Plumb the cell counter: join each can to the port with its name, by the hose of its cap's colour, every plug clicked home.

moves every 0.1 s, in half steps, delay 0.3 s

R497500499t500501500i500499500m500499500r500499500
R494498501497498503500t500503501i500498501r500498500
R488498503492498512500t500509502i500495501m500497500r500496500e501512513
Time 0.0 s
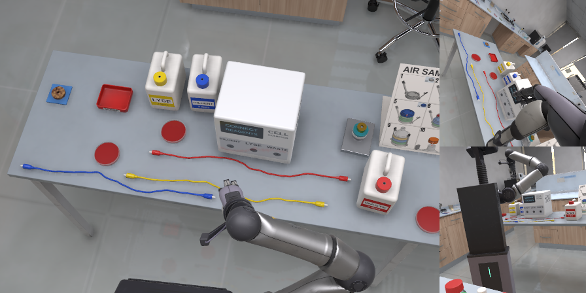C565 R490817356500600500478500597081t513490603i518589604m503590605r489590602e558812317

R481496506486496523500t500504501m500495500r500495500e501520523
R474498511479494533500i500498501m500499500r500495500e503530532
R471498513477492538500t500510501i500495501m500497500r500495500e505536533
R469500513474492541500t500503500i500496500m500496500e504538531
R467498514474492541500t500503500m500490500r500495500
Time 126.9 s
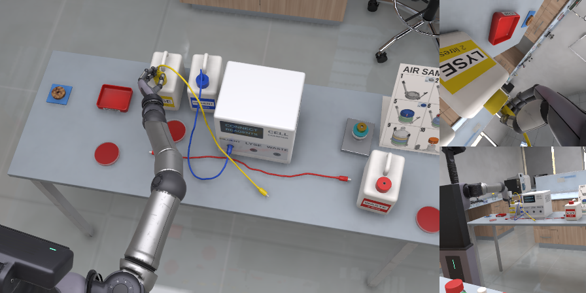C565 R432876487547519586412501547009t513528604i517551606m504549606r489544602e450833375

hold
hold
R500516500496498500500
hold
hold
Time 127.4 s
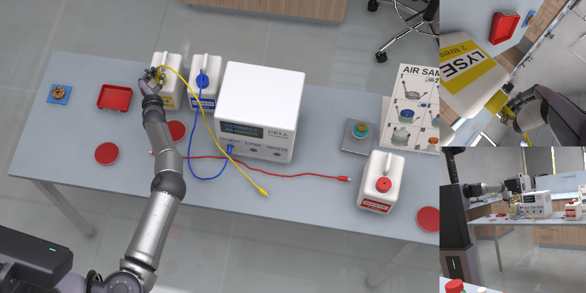C565 R432877487547519586412501547009t512528604i517551606m504550606r489544602e450833375

hold
R499508498
R499500498
R499496498
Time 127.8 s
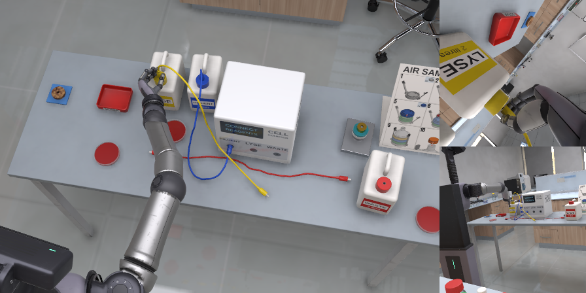C565 R432877487546520587412502547009t512528604i517551606m504550606r489544602e450833375

R499492498
hold
Rr501497499
Rt501515494i500490496m500496497r500502500
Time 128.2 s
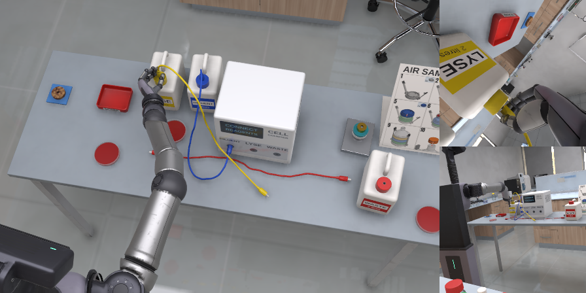C565 R432876487546521586411502546009t513528604i517551606m504550606r489544602e451832375

R499496498t500501499i500501499m499505499r500508500
Rt499491500i500509499m499510500r500515500
Rt499489501i500509500m499509500r501512500
Rt499488500i500509499m500508500r501508500
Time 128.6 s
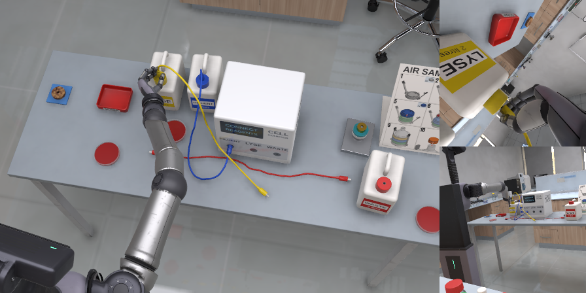C565 R432876487546521586411502546010t514528604i518551606m504550605r489544602e451831374

Rt499495500i500504500m500503500r500506500
Rt500499500i500501500
R494498496
R487496480i500499500e513486494
